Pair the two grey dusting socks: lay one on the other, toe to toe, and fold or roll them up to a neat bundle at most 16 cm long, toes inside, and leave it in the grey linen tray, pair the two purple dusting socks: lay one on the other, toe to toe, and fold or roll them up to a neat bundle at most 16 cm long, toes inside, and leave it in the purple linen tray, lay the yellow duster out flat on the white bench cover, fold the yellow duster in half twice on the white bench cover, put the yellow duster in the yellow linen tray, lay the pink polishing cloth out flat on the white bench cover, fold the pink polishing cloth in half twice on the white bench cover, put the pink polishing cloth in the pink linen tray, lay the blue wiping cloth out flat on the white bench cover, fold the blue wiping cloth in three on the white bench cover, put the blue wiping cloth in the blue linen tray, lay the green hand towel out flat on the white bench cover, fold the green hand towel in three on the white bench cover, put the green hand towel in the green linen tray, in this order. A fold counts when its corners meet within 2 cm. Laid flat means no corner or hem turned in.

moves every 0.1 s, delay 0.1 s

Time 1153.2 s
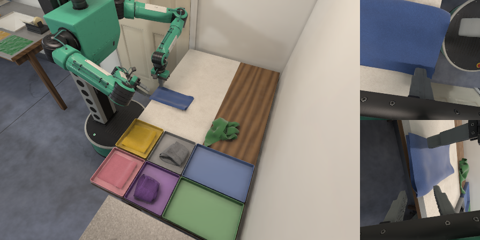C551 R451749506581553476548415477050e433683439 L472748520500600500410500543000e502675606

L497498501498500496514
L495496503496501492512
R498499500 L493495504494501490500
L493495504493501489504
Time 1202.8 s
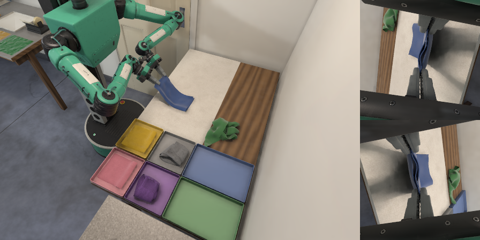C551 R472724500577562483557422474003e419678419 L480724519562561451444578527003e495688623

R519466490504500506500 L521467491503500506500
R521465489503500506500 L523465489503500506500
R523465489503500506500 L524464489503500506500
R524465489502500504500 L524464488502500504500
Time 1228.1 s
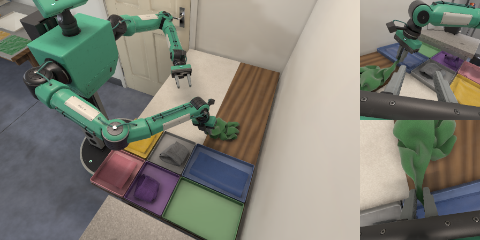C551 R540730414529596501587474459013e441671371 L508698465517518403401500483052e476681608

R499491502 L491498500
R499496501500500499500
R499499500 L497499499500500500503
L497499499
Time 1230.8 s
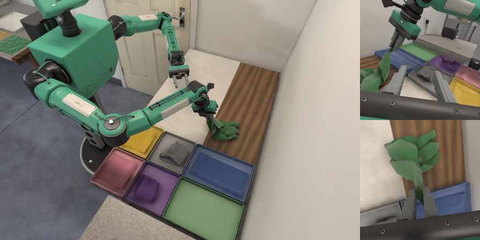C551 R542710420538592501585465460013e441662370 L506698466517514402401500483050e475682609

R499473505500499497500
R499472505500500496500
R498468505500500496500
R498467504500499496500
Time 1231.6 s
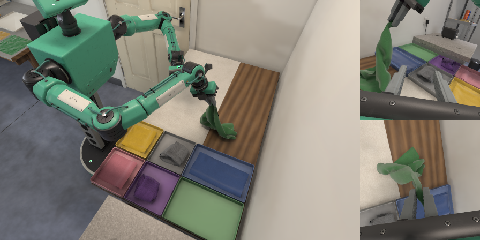C551 R541685424548588502581456462013e440650368 L506698466517514402401500483050e475682609

R496461504500499495500
R495461502500499495500
R495461501500499495500e498481500
R494461501499499495500
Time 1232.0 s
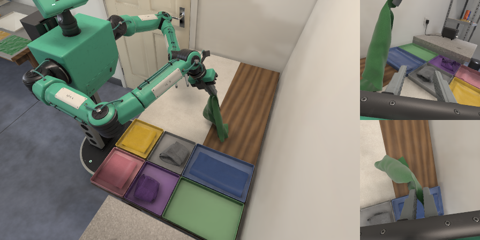C551 R540669425554584502578450463013e439644368 L506698466517514402401500483050e475682609

R494461501499499495500
R493464500500499496500
R492465500500499496500
R491466499500499496500
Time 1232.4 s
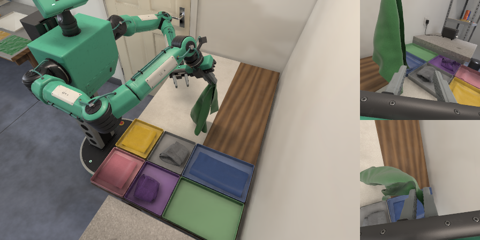C551 R538652426560580502575444465013e437635367 L506698466517514402401500483050e475682609

R490466499500499495500
R491468499500499496500e494486497
R492469499500498496500e494485498
R492470499500498496500
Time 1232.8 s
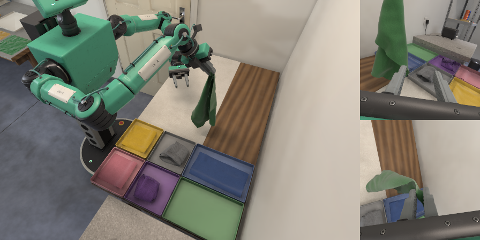C551 R535640426564577503573440466013e435631366 L506698465517514402401500483050e475682609

R491473499500499496500
R491474499500500497500
R491476499500499497500
R492478499499499497500
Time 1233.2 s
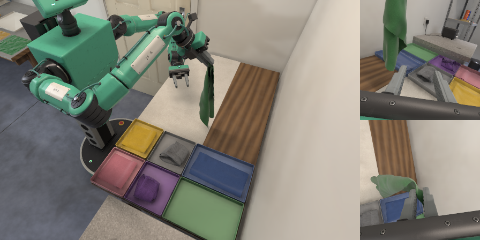C551 R532628425568573504570436467013e432625364 L506698466517514402401500483050e475682609

R493480499499499497500
R494482499500499497500
R494484499
R495490499500500499500
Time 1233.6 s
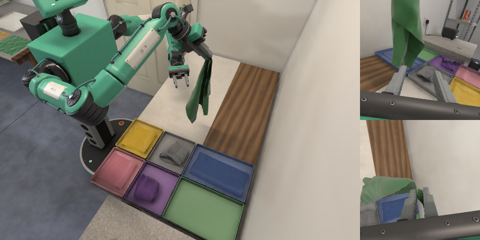C551 R530621425571570504568433468013e431622364 L506698466517514402401500483050e475682609

hold
hold
hold
hold
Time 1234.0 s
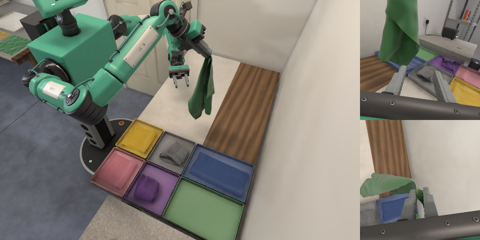C551 R530620425571570504567433468013e431621364 L506698466517514402401500483050e475682609

hold
hold
hold
hold
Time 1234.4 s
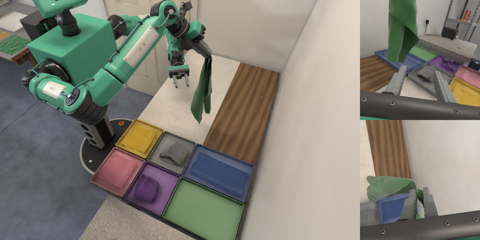C551 R530620425571570504567433468013e431622364 L506698465517514402401500483050e475682609

hold
hold
hold
hold
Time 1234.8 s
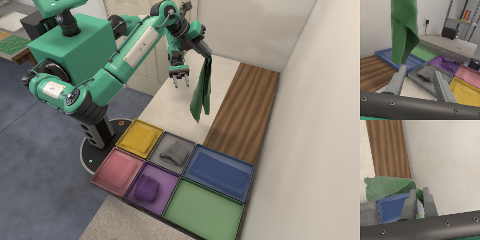C551 R530620425571570504567433468013e431622364 L506698465517514402401500483050e475682609

hold
hold
hold
hold
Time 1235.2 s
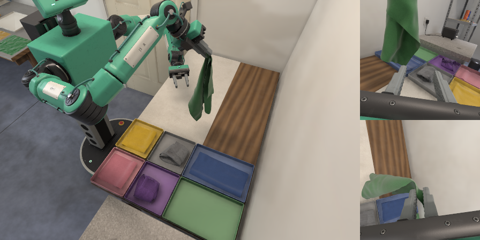C551 R530620425571570504567433468013e431622364 L506698466517514402401500483050e475682609

hold
hold
hold
hold
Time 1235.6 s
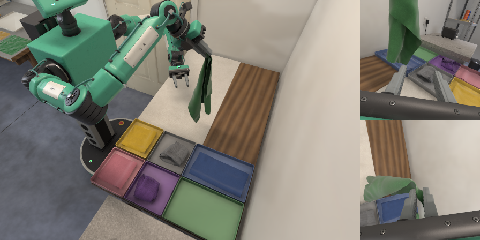C551 R530620425571570504567433468013e431622364 L506698466517514402401500483050e475682609

hold
hold
hold
hold
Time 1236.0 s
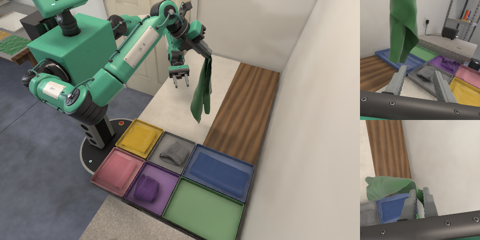C551 R530620425571570504567433468013e431622364 L506698465517514402401500483050e475682609

hold
hold
hold
hold
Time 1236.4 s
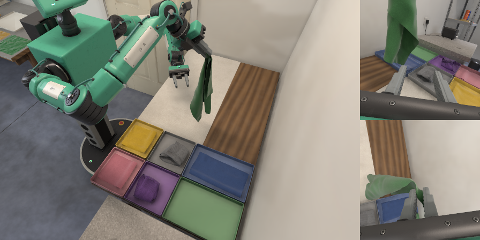C551 R530620425571570504567433468013e431622364 L506698465517514402401500483050e475682609

hold
hold
hold
hold
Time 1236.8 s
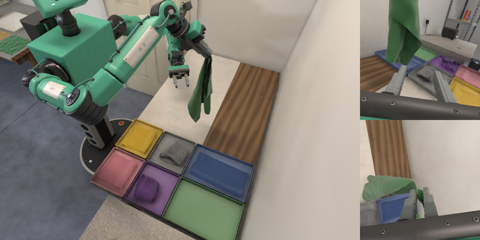C551 R530620425571570504567433468013e431622364 L506698465517514402401500483050e475682609

hold
hold
hold
hold
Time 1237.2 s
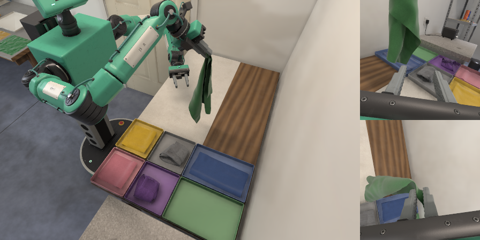C551 R530620425571570504567433468013e431622364 L506698465517514402401500483050e475682609

hold
hold
hold
hold
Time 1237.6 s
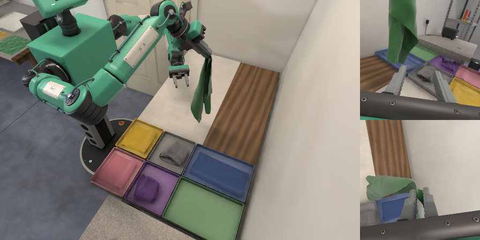C551 R530620425571570504567433468013e431622364 L506698465517514402401500483050e475682609

hold
hold
hold
hold
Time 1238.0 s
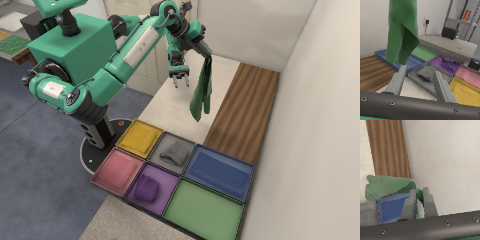C551 R530620425571570504567433468013e431622364 L506698465517514402401500483050e475682609

hold
hold
hold
hold
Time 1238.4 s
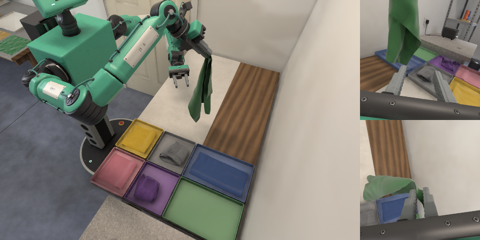C551 R530620425571570504567433468013e431622364 L506698465517514402401500483050e475682609

hold
hold
hold
hold
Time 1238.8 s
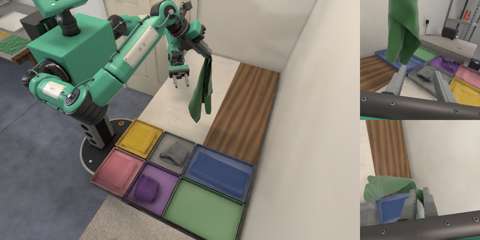C551 R530620425571570504567433468013e431622364 L506698465517514402401500483050e475682609

hold
hold
hold
hold
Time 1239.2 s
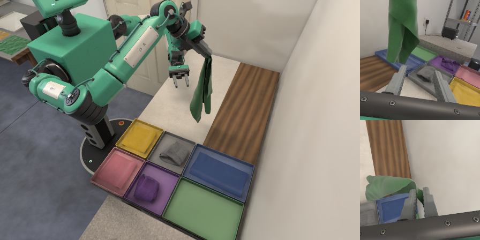C551 R530620425571570504567433468013e431622364 L506698465517514402401500483050e475682609

hold
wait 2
R497499499500499500500
R496499499500498500500 L500500499500501499500
R495499498500496500500 L501501499e504499497
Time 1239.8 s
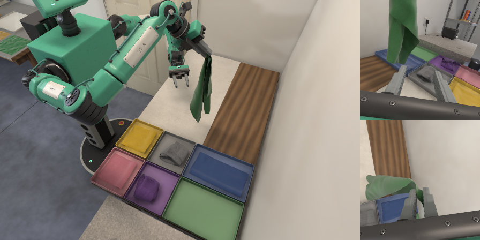C551 R529620425571570505568433469013e430622364 L506698465516514402401500483050e475681609

R495500498500494500500 L502501499500503500500e499511497
R494501498500493499500 L501501498500504500500e495522496
R492500498501492499500 L502500499500504500500
R490501497501491500500 L503502500500504500500
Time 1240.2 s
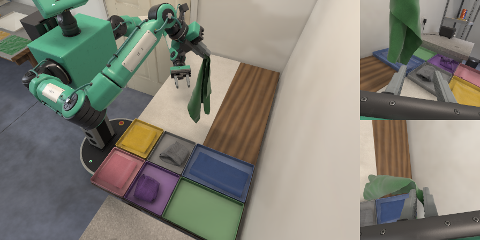C551 R527620425571570512570433476013e429625360 L508699465512514402401500488050e474686608

R490501496500490500500 L505502500500504500500
R490502497500489500500e495507491 L505502500500505500500
R490501497500488500500 L505502500500505500500
R490500497500487500500 L504503500500505500500
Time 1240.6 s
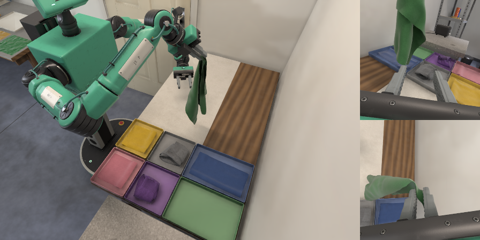C551 R524621423569570521573433485013e427627357 L510700466506514401400500494050e472692606

R489501497500487500500 L505503500500505500500
R489501497500488500500 L505503500500505500500
R489502498500488500500 L504503500500505500500
R490502497500489500500 L504502500500504499500
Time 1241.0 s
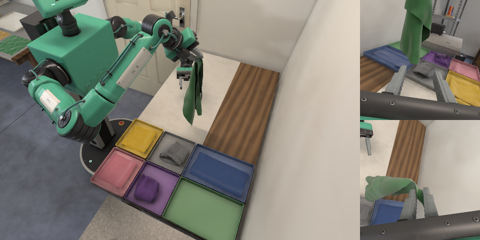C551 R520622423564570533574433499013e425631353 L513702466498514401400500502050e472698604

R490502497500489500500 L504502500500504500500
R490501497500490500500 L504501500500504500500
R491501497500491500500 L504501500500504500500
R493501498500493500500 L502501499500504500500
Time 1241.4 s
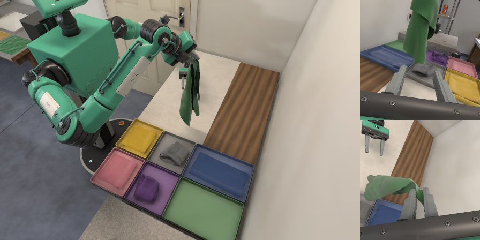C551 R517623422558570542573433510013e423635351 L515703466492514401400500508050e472701601

R494500498501494500500 L502502500500503500500
R495500498500496501500 L502501500500502499500
R496500498500497500500
L500499499500501500500
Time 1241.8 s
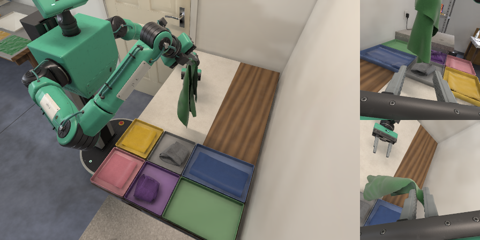C551 R515624421554570547573433516013e423637350 L516704466489514402401500512050e473703599

hold
hold
hold
hold
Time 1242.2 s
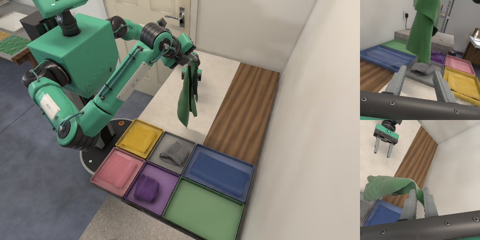C551 R515624421554570547572433516013e423638350 L516704466488514402401500512050e473703598

hold
L499499501
hold
hold
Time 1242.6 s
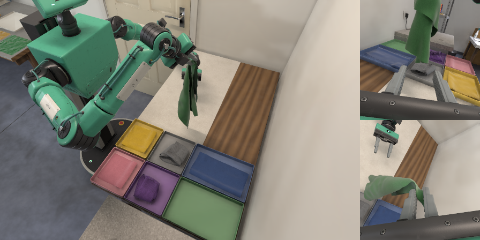C551 R515624421554570547572433516013e423638350 L517704466488514402401500512050e473703598

L499499500
hold
hold
hold
R498499500500499500500 L498499500500501500500
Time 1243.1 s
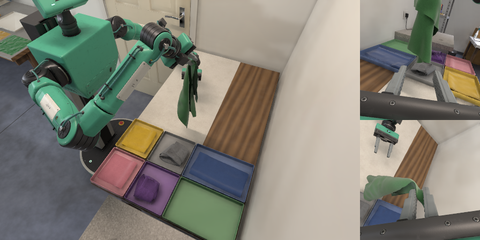C551 R515624421554570547572433516013e423638350 L517704466488514402401500512050e473703598

R497499500500498500500 L497500500500502500500
R496499501500497500500 L497500499500503500500
R495499501500495500500 L497499499500503500500
R494499501500494500500 L496499499500504500500
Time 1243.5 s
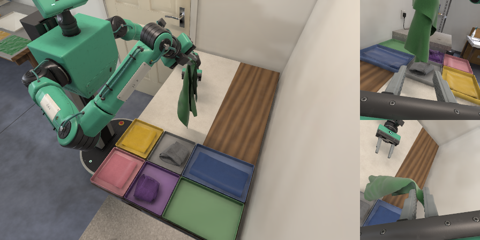C551 R514624421552570550572433520013e423638350 L516704466484514402401500516050e473704597

R494499502500493500500 L496499500500505500500
R493499503500491500500 L496499499499506500500
R492499504500490500500 L496500499499506500500
R492500503500489500500e503503502 L495500499500506500500
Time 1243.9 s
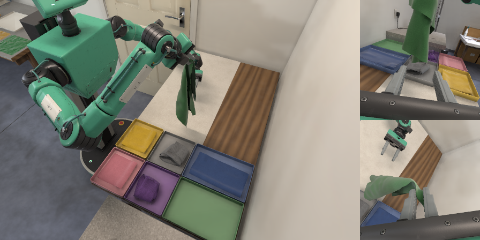C551 R513624422546570555569433527013e424639351 L515704466477513403403500523050e474705596

R491500504500488500500e504503503 L494500500500506500500
R490500504500487500500e505504504 L493500500500507500500
R490499505500486500500 L493501499500508500500
R490499504500485500500 L494500499499508500500
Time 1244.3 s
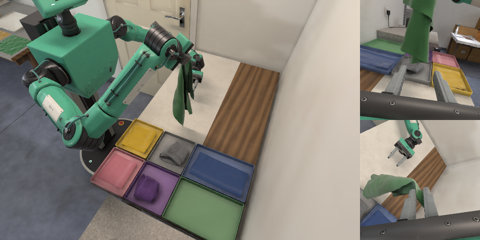C551 R509624424536570562563433539013e425641352 L513705466468513406405499532050e475707593

R489499504500485500500 L495500499499508500500
R489499505501485500500 L494500499500508500500
R489500506500485500500 L494500499500508500500
R489500505500485500500 L494500499500508500500
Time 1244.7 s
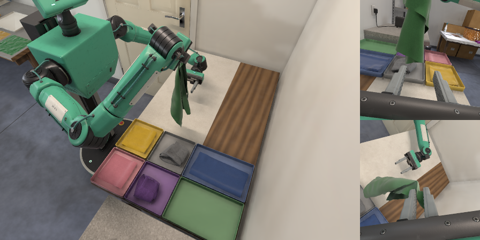C551 R506624426522569569553433551004e428642354 L511705466458512410410500543050e477708589

R489500504500485500495 L494500499500508500500
R490500504500485500500 L494500499500508500500
R490499504500486500500e508498509 L494500499500507500500e507500490
R490499504500487500500e507497508 L494500499499507500500e507500491
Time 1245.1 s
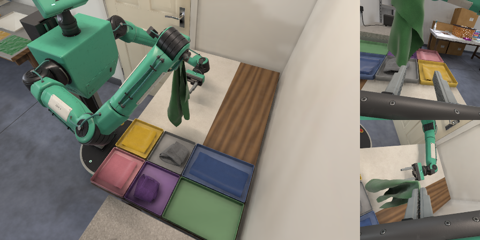C551 R502624428505570572540433563003e432643359 L509706465447512416416499554050e480709584

R490499503500487500500 L494500500499507500500
R491500503500488500500 L495500500500506500500
R492500503500490500500 L495500499500506500500
R493500503500491500500 L495500499500506500500
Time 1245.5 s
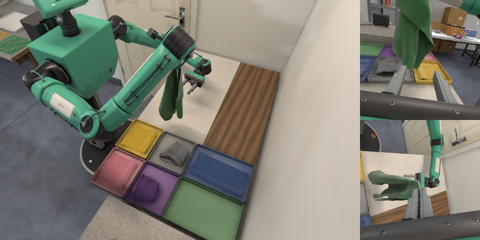C551 R499625430493570571530433568003e434643361 L508706465440511421420500560050e482709582

R494499503500492500500 L495499499500505500500
R495500502500493500500 L496499500500504500500
R495500502500494500500 L496500500500504500500
R495499501500496500500e501496502 L497500499500503500500
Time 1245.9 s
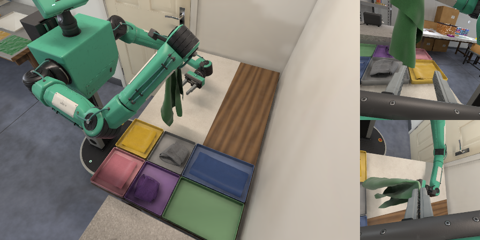C551 R497625431486570570522433571003e437643364 L506706465434510425425500566050e484710579

R496499500500497500500e499494500 L497499499500503499500
Re499495499
hold
hold
